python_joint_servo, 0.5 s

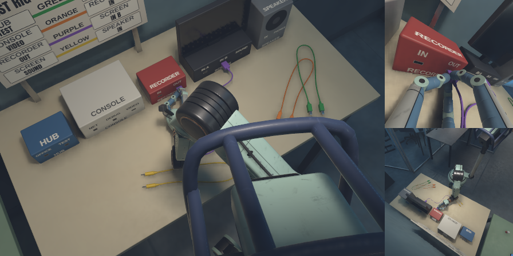R joints -12 41 125 49 -76 79, 535 -57 41, 80 -57 -20, -56 -82 11, 4, tips 0 -6 144, 12 5 146, -11 4 146. Torso joints 230. Base. Camera 11 304 1113, 34 -26 -90, -65 -76 -2
arm.servo_j([-0.218, 0.712, 2.177, 0.853, -1.334, 1.371])
arm.gripper.move(0.004)
arm.move_thumb(0.000, -0.006, 0.144)
arm.move_index(0.012, 0.005, 0.146)
arm.move_middle(-0.011, 0.004, 0.146)
torso.move(0.230)
base.move(0.000, 0.000, 0.000)

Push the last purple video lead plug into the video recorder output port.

arm.servo_j([-0.211, 0.719, 2.164, 0.846, -1.327, 1.368])
arm.gripper.move(0.000)
arm.move_thumb(0.000, -0.001, 0.141)
arm.move_index(-0.002, -0.001, 0.139)
arm.move_middle(0.003, -0.001, 0.139)
